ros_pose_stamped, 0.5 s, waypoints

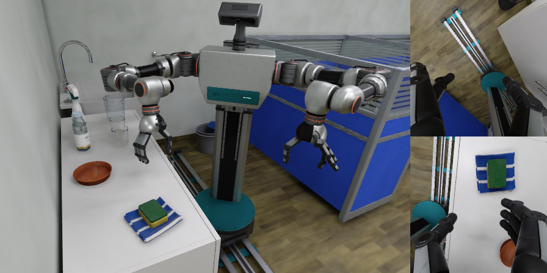R 624 -212 174, 20 16 -97, 78 -62 6, 82, tips 0 -51 144, 23 49 147, 0 49 146, -23 49 146. L 581 296 207, 0 0 -100, 0 -100 0, 91, tips 0 56 145, 23 -98 133, 0 -53 147, -23 -102 129. Base. Camera 1373 103 663, -88 -16 -46, -21 98 5
right_pose: {position: {x: 0.6236, y: -0.2124, z: 0.1736}, orientation: {x: -0.891, y: -0.435, z: -0.126, w: 0.028}}
right_gripper: {position: 0.0825}
right_thumb: {thumb_x: 0.0000, thumb_y: -0.0509, thumb_z: 0.1444}
right_index: {index_x: 0.0230, index_y: 0.0493, index_z: 0.1466}
right_middle: {middle_x: 0.0000, middle_y: 0.0493, middle_z: 0.1465}
right_ring: {ring_x: -0.0230, ring_y: 0.0492, ring_z: 0.1462}
left_pose: {position: {x: 0.5813, y: 0.2958, z: 0.2069}, orientation: {x: 1.000, y: -0.001, z: 0.001, w: 0.001}}
left_gripper: {position: 0.0915}
left_thumb: {thumb_x: 0.0000, thumb_y: 0.0557, thumb_z: 0.1451}
left_index: {index_x: 0.0230, index_y: -0.0977, index_z: 0.1334}
left_middle: {middle_x: 0.0000, middle_y: -0.0535, middle_z: 0.1467}
left_ring: {ring_x: -0.0230, ring_y: -0.1022, ring_z: 0.1294}
base: {forward: 0.0000, left: 0.0000, turn_left: 0.000}

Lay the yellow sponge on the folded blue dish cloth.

right_pose: {position: {x: 0.5924, y: -0.2190, z: 0.1914}, orientation: {x: -0.891, y: -0.436, z: -0.120, w: 0.032}}
right_gripper: {position: 0.0833}
right_thumb: {thumb_x: 0.0000, thumb_y: -0.0512, thumb_z: 0.1444}
right_index: {index_x: 0.0230, index_y: 0.0494, index_z: 0.1463}
right_middle: {middle_x: 0.0000, middle_y: 0.0494, middle_z: 0.1464}
right_ring: {ring_x: -0.0230, ring_y: 0.0492, ring_z: 0.1461}
left_pose: {position: {x: 0.5815, y: 0.2958, z: 0.2067}, orientation: {x: 1.000, y: -0.001, z: 0.000, w: 0.000}}
left_gripper: {position: 0.0917}
left_thumb: {thumb_x: 0.0000, thumb_y: 0.0556, thumb_z: 0.1452}
left_index: {index_x: 0.0230, index_y: -0.1019, index_z: 0.1294}
left_middle: {middle_x: 0.0000, middle_y: -0.0538, middle_z: 0.1467}
left_ring: {ring_x: -0.0230, ring_y: -0.1018, ring_z: 0.1295}
